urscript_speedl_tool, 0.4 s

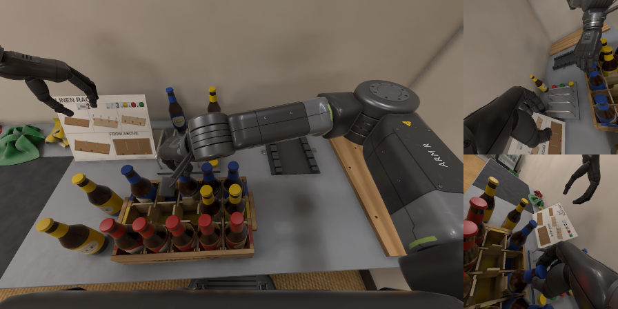R -135 411 266, -3 100 10, -86 -7 50, 19, tips 15 30 124, 20 64 125, 4 64 125, -13 58 121, -27 61 109. L -377 284 370, 7 100 5, -82 9 -57, 40, tips 15 -19 125, 21 -74 125, 4 -74 126, -13 -75 122, -28 -76 110. Base. Head 0 52. Camera 1428, 0 79 61, 100 0 0

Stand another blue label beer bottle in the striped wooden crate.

speedl(in_tool([0.003, 0.002, 0.006, 0.00, 0.00, 0.00]), a=5) # right
rq_move(200) # right
set_thumb([-0.003, -0.038, 0.012]) # right
set_index([0.000, 0.027, 0.006]) # right
set_middle([-0.002, 0.019, 0.006]) # right
set_ring([0.000, 0.004, 0.000]) # right
set_little([0.000, 0.004, 0.000]) # right
speedl(in_tool([0.000, 0.000, 0.000, 0.00, 0.00, 0.00]), a=5) # left
rq_move(148) # left
set_thumb([0.000, 0.000, 0.000]) # left
set_index([0.000, 0.000, 0.000]) # left
set_middle([0.000, 0.000, 0.000]) # left
set_ring([0.000, 0.000, 0.000]) # left
set_little([0.000, 0.000, 0.000]) # left
set_base([0.000, 0.000, 0.000])
set_head([0.00, 0.00])
